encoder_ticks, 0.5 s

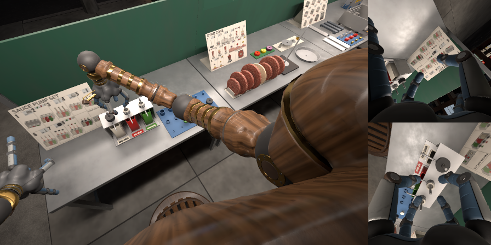R joints 2 48 -45 78 34 -111 62, 735 47 1080, 1 0 -100, 96 -29 1, 70, tips 0 -45 179, 45 0 179, 0 45 179, -44 0 179. L joints 100 77 -125 134 9 -46 -23, 570 439 1082, 75 2 -66, -3 100 0, 57, tips 0 39 179, 146 0 158, 0 -38 179, -145 0 158. Torso joints 543. Base. Camera 96 -28 1772, 45 -25 -86, -48 -88 0
2071,2594,1541,2931,2433,785,2756,70,0,-45,179,45,0,179,0,45,179,-44,0,179,3188,2920,627,3568,2155,1522,1791,57,0,39,179,146,0,158,0,-38,179,-145,0,158,543,0,0,2048

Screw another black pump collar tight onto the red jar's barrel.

2267,2529,1447,3096,2461,737,2565,70,0,-45,179,45,0,179,0,45,179,-45,0,179,3188,2919,626,3565,2154,1523,1791,58,0,39,179,146,0,158,0,-39,179,-146,0,158,544,0,0,2048
